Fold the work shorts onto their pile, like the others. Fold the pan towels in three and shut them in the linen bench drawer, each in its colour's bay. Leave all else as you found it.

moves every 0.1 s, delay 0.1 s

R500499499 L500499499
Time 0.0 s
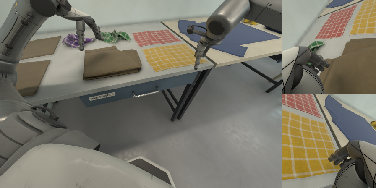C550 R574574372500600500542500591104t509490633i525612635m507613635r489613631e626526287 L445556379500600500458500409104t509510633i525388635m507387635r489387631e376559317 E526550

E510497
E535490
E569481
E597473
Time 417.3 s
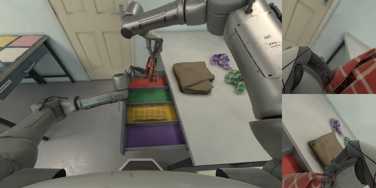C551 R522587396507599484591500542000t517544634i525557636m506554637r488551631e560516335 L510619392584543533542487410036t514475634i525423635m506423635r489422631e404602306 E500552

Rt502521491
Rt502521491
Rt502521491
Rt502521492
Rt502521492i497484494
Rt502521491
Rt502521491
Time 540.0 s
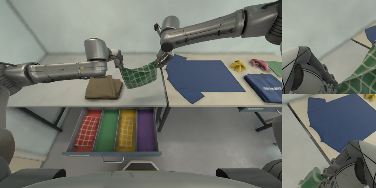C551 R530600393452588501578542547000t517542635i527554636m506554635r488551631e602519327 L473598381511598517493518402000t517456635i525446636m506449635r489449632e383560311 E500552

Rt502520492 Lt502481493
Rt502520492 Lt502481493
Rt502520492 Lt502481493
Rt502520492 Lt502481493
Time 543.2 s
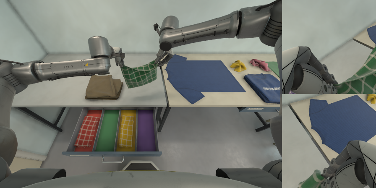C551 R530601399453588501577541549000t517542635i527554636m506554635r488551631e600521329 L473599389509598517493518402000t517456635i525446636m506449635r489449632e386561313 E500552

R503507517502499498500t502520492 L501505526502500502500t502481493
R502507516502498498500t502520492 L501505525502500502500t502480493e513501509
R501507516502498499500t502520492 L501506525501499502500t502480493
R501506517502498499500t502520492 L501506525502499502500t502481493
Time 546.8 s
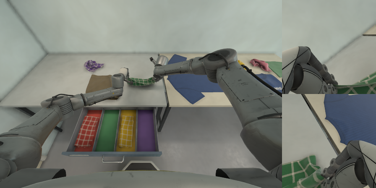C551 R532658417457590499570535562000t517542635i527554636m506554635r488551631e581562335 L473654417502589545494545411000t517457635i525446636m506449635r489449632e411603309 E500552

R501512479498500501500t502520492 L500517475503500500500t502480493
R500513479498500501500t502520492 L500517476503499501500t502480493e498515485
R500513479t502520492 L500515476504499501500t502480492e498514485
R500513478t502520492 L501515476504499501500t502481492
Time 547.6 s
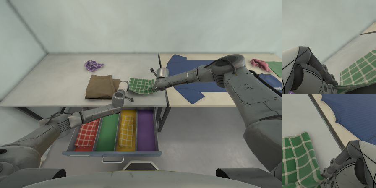C551 R533670400456590496570537561000t517542635i527554636m506554635r488551631e590566333 L474668397500585553494553415000t517456635i525446636m506449635r489449632e407617294 E500552

R500510480t502520492 L501512477503499501500t502480493
R501508483t502520492 L500509481503499500500t502480492
R501506487t502520492 L500507486502500500500t502480492
R501504491t502520492 L500504491t502481492
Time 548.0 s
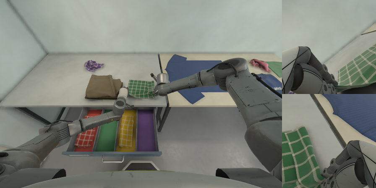C551 R533674392456590496570537561000t517542635i527554636m506554635r488551631e593569331 L474673389498582557495557418000t517456635i525446636m506449635r489449632e407622287 E500552

Rt502520492 L500502495501500500500t502480493
R500499498t502520492 Lt502480493
Rt502520492 L500499499500500500500t502480493
Rt502520492 Lt502480492
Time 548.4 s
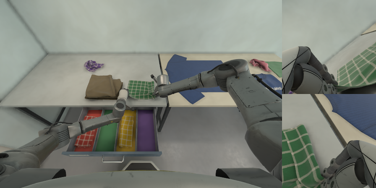C551 R533675391456589496570538561000t517542635i527554636m506554635r488551631e595570331 L474674387498581558495558419000t517456635i525446636m506449635r489449632e407623285 E500552

Rt502520492 Lt502481492
Rt502520492 Lt502481492
Rt502520492 Lt502480493
Rt502520492 Lt502480493
Rt502520492 Lt502480493
R501499500t502520492 Lt502480493
Rt502520492 Lt502480492
R500499499t502520492 Lt502480492
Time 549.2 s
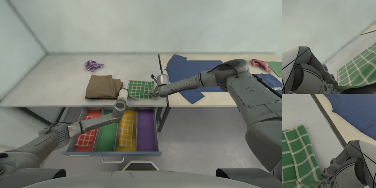C551 R533675391456590496570538561000t517542635i527554636m506554635r488551631e595570331 L474674387498582558495558418000t517456635i525446636m506449635r489449632e407623285 E500552

Rt502520492 Lt502480492
Rt502520492 Lt502480493
R500500498t502520492 L500500498t502480493
R500501496t502520492 L500501497t502480493
R500502495t502520492 L500502495499500500500t502480492
R500502494t502520492 L500503493t502481492e499499501
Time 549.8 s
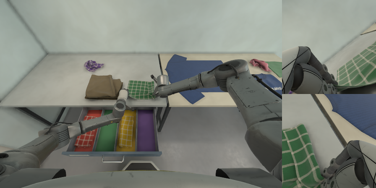C551 R533676390456589496570538561000t517542635i527554636m506554635r488551631e595570331 L474675387498582558495557418000t517456635i525446636m506449635r489449632e407623284 E500552

R499503492t502520492 L499504492499500501500t502481492
R499504491t502520492 L499505491499500501500t502480493
R499505491501500500500t502520492 L500505490498500500500t502480493
R500505491t502520492 L500505491t502480493
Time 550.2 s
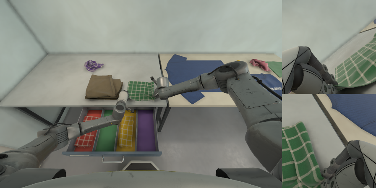C551 R533677387456590496570537561000t517542635i527554636m506554635r488551631e595571330 L474677383498583556494556417000t517456635i525446636m506449635r489449632e406624284 E500552

R501505492t502520492e498503500 L500505491497500500500t502480492
R501504492t502520492 L500505491496500501500t502480492
R500503493t502520492 L500504491495500501500t502480492
R502503493t502520492 L500503492495500501500t502480493
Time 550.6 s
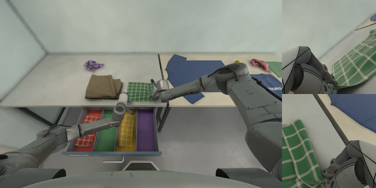C551 R533680384456590496570537561000t517542635i527554636m506554635r488551631e596573329 L474680380497585552494552415000t517456635i525446636m506449635r489449632e405624282 E500552

R502502494t502520492 L501502494496500500500t502480493
R502501495t502520492 L501501495498500500500t502480493
Rt502520492 L501500496499500500500t502481492
Rt502520492 L500500498t502481492
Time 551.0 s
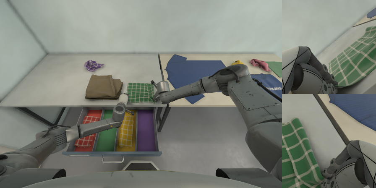C551 R534681383456590496570537561000t517542635i527554636m506554635r488551631e597574329 L474681377497588548494547412000t517456635i525446636m506449635r489449632e405624281 E500552

R500500499t502520492 Lt502481492
Rt502520492 Lt502480493
Rt502520492 Lt502480493
Rt502520492 Lt502480493
Rt501516494i496491496m500498498r500503501 Lt501485494i498508496m500501498r500497500
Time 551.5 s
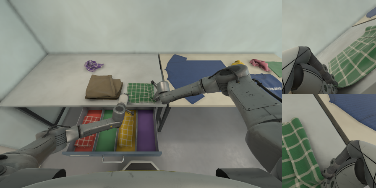C551 R534681383456590496570537561000t517542635i527554636m506554635r488551631e597574328 L474681377497588547494547412000t517456635i525446636m506449635r489449632e405624281 E500552

Rt500502498i499506501m500507500r500508500 Lt499499498i500496500m500490500r500492500
Rt498489500i500514500m500511500r500519501 Lt498512499i500486501m500478502r500482500
Rt498485500i500516500m500515500r500516501 Lt497516500i500483500m500484501r500485500
Rt498486501i499516500m500513500r500509499 Lt497515500i500486499m500487500r500492499
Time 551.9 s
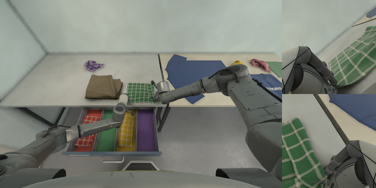C551 R534681383456590496570537561009t516538634i526563636m506563635r488564632e597574329 L474681377497588547494547412009t517461634i525437636m507434636r489436632e405624281 E500552

Rt499494500i499507499r500506500 Lt499507500i500493499m500496499r500493500
Ri499501499r500507500 Lt499505501r500495500
Rr500507501 Lt499504501
Rm501503501r500507501 Lt499504501
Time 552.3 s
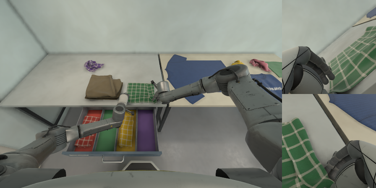C551 R534681383456590496570537561028t515528634i525573635m506572635r489571630e597574329 L474681377497588547494547412026t515469634i525427635m507427635r489427631e405624282 E500552

Rr500507501 Lt499505500
hold
Rm500502501r500506502
Rr500506502 Lt499505501
Lt499505501
Rm500502501r500506502 Lt499506501
hold
Rr500507502
R501500499500499500500 L500500498t499506502
R501499500m499502501r500507503 L500499496
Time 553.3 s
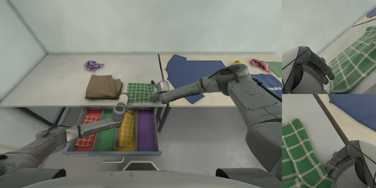C551 R534681383456590496570537561028t515528634i525573635m507573635r489573631e597574329 L474681378497588547494547412027t515471634i525427635m507427635r489427631e405624282 E500552

R502497500500499500500 L500497494
R502495500500498500500 L500496491
R502493500m500499500 L500494490
R502490500500497501500m501498499r500502500 L500492490
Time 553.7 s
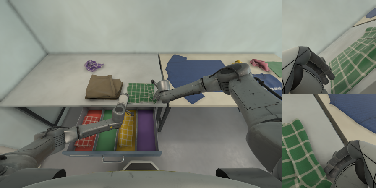C551 R534679383457590495569537563029t515528634i525573635m506575636r489578633e598572329 L474680375497588547494547412032t514475635i525427635m507427635r489427631e404624280 E500552

R502488500500497500500r500496499 L500490491t501497499e496497502
R503488499500497499500r500495498 L501489492499500501500t501496499
R503489498500496498500r500495498 L501488493498500501500t501496499
R503488498500496498500r500498499 L501488493
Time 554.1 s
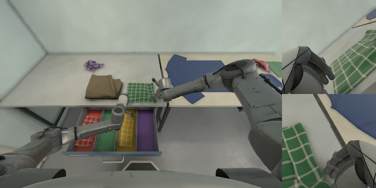C551 R536675383457590493566537565028t515528634i525573635m507573635r489575632e600569329 L474676371497589546494546411030t515473635i525427635m507427635r489427631e401623279 E500552

R502488498500497498500e499488503 L501489493499500500500
R502489497500497498500 L501490494499500500500
R502491498 L500491496
R502494498500499499500 L500493498499500500500
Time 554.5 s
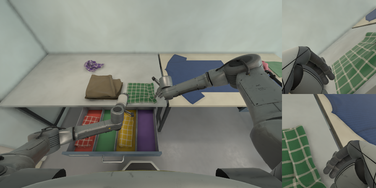C551 R537670382461591491564534569028t515528634i525573635m507573635r489574631e601563330 L475671369497589545494545411028t515472634i525427635m507427635r489427631e399622279 E500552

R501497498 L501495499
R501498498500499500500
hold
R500499499
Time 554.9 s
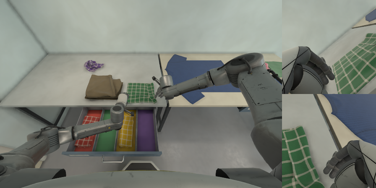C551 R537669382461592491563534569028t515528634i525573635m507573635r489574631e602563330 L475670369497590544494544410028t515472634i525427635m507427635r489427631e399622279 E500552

Rt500499500i500501500m500501500r500501500 Lt500501500i500499500m500499500r500499500
R500496499501499499500t499496500i500504500m500504500r500504500 L499496500499500500500t499504500i500496500m500496500r500496500
R500491500501498498500 L499491501498501500500m500496500r500496500
R499484500502496497500 L498484502497502500500
R498478500503494495500 L497478502496503499500e489484513
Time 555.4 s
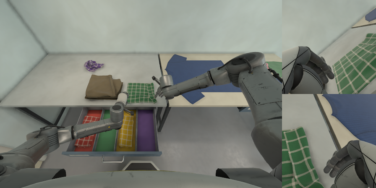C551 R537668382462592491563533571035t514525634i525576635m507576635r489577631e602561330 L475668369497590543493543410035t514475634i525424635m507424635r489423631e398621280 E500552

R498473499504492494500 L497472503494504499500
R498470499504490493500e495475505 L496469504493505499500
R498469499504490492500 L495466505493506499500
R497468500504490492500 L494465505493505499500
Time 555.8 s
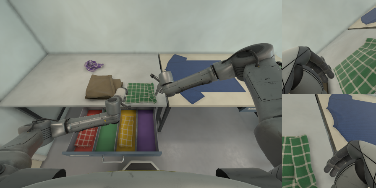C551 R537657382471595492557523579036t514524634i525577635m507577635r489578631e602553331 L473658370501593535489535407036t514476634i525423635m507423635r489423631e392613286 E500552

R497469499504490493500 L494466505493505499500
R496468500505490494500e497477501 L494467505493505500500e486466519
R494467499505491495500e496477501 L494467507494505500500e487465519
R491467497505491495500e496478501 L494467508495505499500e488466516
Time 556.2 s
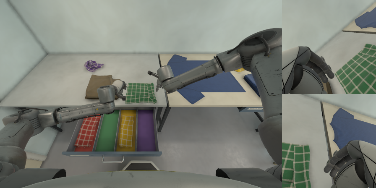C551 R536642383483599497545510589036t514524634i525577635m507577635r489578631e601540331 L470643373504597525481525405036t514476634i525423635m507423635r489422631e384597294 E500552

R488468496505491495500e493479501 L494467508495506499500
R485468495506491495500 L493466509495506499500
R482469494506492496500 L493466509495505500500
R480469493505492496500 L493466510495505500500
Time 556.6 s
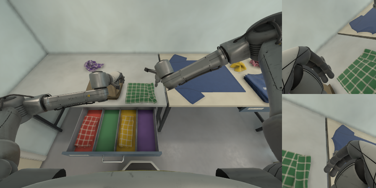C551 R530629382491599504533500594036t514524634i525577635m507577635r489578631e599531331 L468629376508598517473518405036t514476634i525423635m507423635r489422631e379582299 E500552

R480471493504492495500e487480502 L495468509496505499500
R481474493504492496500e485481502 L495472509496504499500
R486479494504494497500 L496478507497503500500
R490483495503496498500 L498484505498502500500
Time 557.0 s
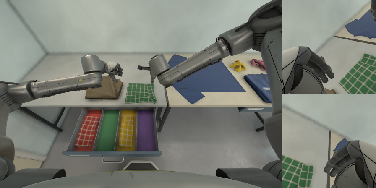C551 R523618380495599509523492597036t514524634i525577635m507577635r489578631e594525332 L465618380509599511468513406036t514476634i525423635m507423635r489422631e378573301 E500552

R495490497501498499500 L500491502499501500500
hold
hold
L501499499
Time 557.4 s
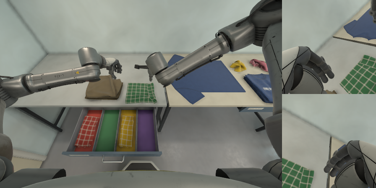C551 R520614379497599511519490598036t514524634i525577635m507577635r489578631e593522332 L465614381509599508466511407036t514476634i525423635m507423635r489422631e377568303 E500552

hold
L501499499
L502500499
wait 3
B500501499
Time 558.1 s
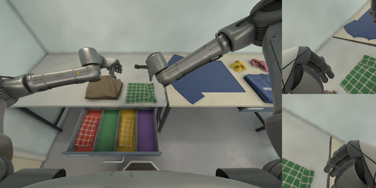C551 R520614379497599511519490598036t514524634i525577635m507577635r489578631e593522332 L465614382509599509466511407036t514476634i525423635m507423635r489422631e378569303 E500552

B497507493
B493518483
B489530473
L496498497 B485540464
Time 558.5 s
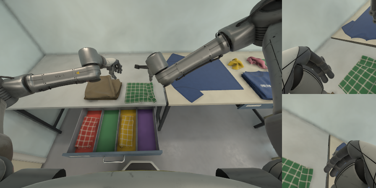C552 R520614378496599511519490598036t514524634i525577635m507577635r489578631e591522332 L464614381509599508466511407036t514476634i525423635m507423635r489422631e376569301 E500552

B482548456
B480555449
B479560445
B479562443
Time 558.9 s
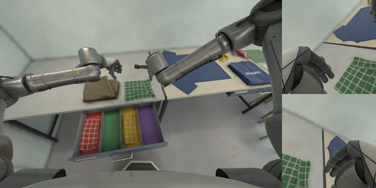C551 R520614379497599511519490598036t514524634i525577635m507577635r489578631e592522332 L465614382509599509466511407036t514476634i525423635m507423635r489422631e377569303 E500552

B479562443
B479560445
B480556449
B483548455
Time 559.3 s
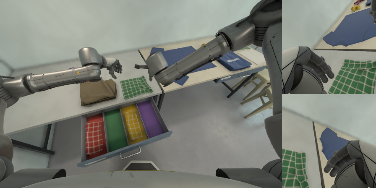C551 R520614379497599511519490598036t514524634i525577635m507577635r489578631e594522335 L465614382510599508466511407036t514476634i525423635m507423635r489422631e379569302 E500552

B486539464
B489530473
B493518483
B497508492
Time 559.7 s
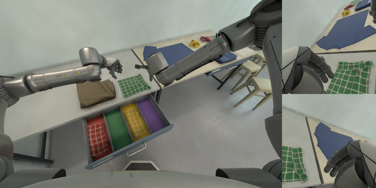C551 R521614379497599511519490598036t514524634i525577635m507577635r489578631e594522333 L466614382510599509466511407036t514476634i525423635m507423635r489422631e379569303 E500552

B496505494
B491509489
B484516481
B478523473
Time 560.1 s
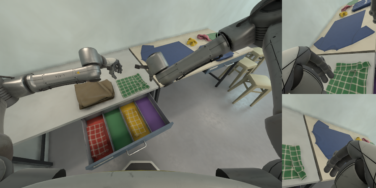C552 R520615378497599511519490598036t514524634i525577635m507577635r489578631e592522332 L465614381509599508466511407036t514476634i525423635m507423635r489422631e377569301 E500552

R496496495 B473529466
B469535460
B464540454
B461545449
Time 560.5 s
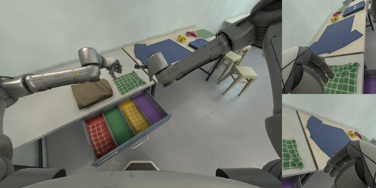C551 R520614379497599511519490598036t514524634i525577635m507577635r489578631e592522335 L465614381509599509466511407036t514476634i525423635m507423635r489422631e378569302 E500552

B458548445
B456551442
B454553440
B453554439
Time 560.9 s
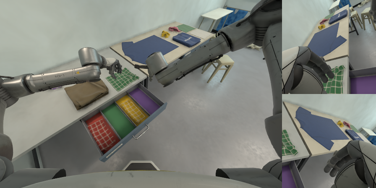C551 R520614379497599511519490598036t514524634i525577635m507577635r489578631e592522336 L465614381509599509466511407036t514476634i525423635m507423635r489422631e378569302 E500552

B453553439
B455552441
B457550443
B459547447
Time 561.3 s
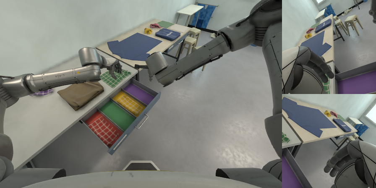C551 R520614379497599511519490598036t514524634i525577635m507577635r489578631e593522337 L465614382509599509466511407036t514476634i525423635m507423635r489422631e378569303 E500552

B462543451
B466538456
B470533462
B475527469
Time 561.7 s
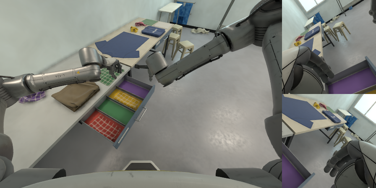C551 R520614379497599511519490598036t514524634i525577635m507577635r489578631e593522335 L465614382510599509466511407036t514476634i525423635m507423635r489422631e379569304 E500552

B481521476
B488514483
B494507491
B499504497
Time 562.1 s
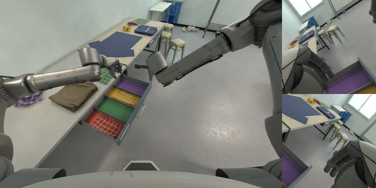C551 R521614380497599511519490598036t514524634i525577635m507577635r489578631e594522333 L465614382510599509466511407036t514476634i525423635m507423635r489422631e379569304 E500552

B503509498
B507518497
B510528495
B513537493
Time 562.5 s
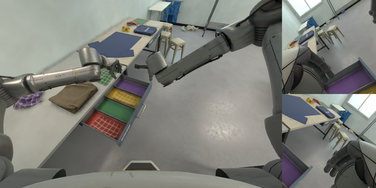C551 R519614379496599511519490598036t514524634i525577635m507577635r489578631e592522332 L464614382509599509466511407036t514476634i525423635m507423635r489422631e377569302 E500552

B516545490
B519551489
B520556488
B522561487
